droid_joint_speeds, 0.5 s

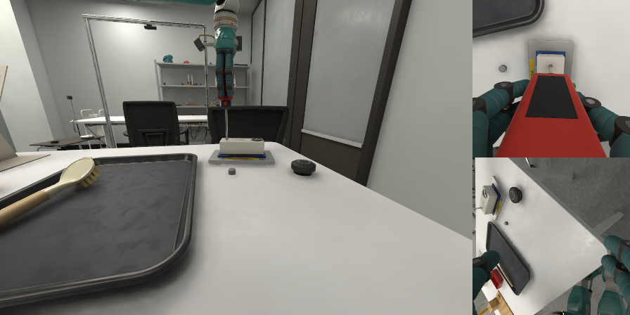R joints 156 117 -117 124 -53 60 -40, 436 -257 960, 23 60 -77, -27 -72 -64, 109, tips 0 -64 145, 12 63 146, -12 62 147. L joints 123 59 -73 59 -84 101 47, 649 258 949, 1 0 -100, 95 31 1, 35, tips 0 25 145, 12 -27 146, -12 -27 146. Torso joints 349. Base. Head 22 17. Camera 177 35 915, 88 36 -30, 38 -93 0

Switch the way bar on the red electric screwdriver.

[0.00, 0.00, 0.00, 0.00, 0.00, 0.00, 0.00, 0.13, 0.000, 0.000, 0.000, 0.000, 0.000, 0.000, 0.000, 0.000, 0.000, 0.00, 0.00, 0.00, 0.00, 0.00, 0.00, 0.00, 0.84, 0.000, 0.000, 0.000, 0.000, 0.000, 0.000, 0.000, 0.000, 0.000, 0.000, 0.000, 0.000, 0.000, 0.00, 0.00]
